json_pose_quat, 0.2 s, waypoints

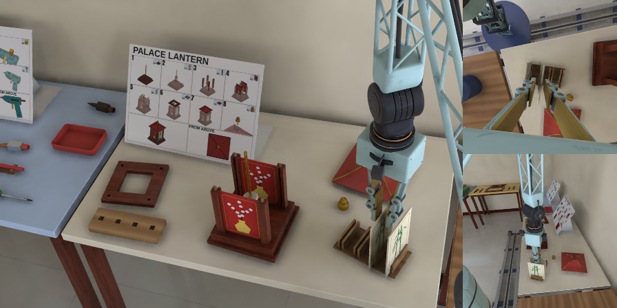R 273 -417 158, 0 1 -100, 95 -30 0, 24. Base. Camera 166 568 1318, 31 -65 -70, -94 -34 -10
{"arm": {"position": [0.273, -0.417, 0.158], "rotation": [0.004, -0.807, -0.591, -0.001], "gripper": 0.024}, "base": [0.000, 0.000, 0.000]}

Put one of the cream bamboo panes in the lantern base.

{"arm": {"position": [0.273, -0.417, 0.152], "rotation": [0.002, -0.807, -0.591, 0.000]}}
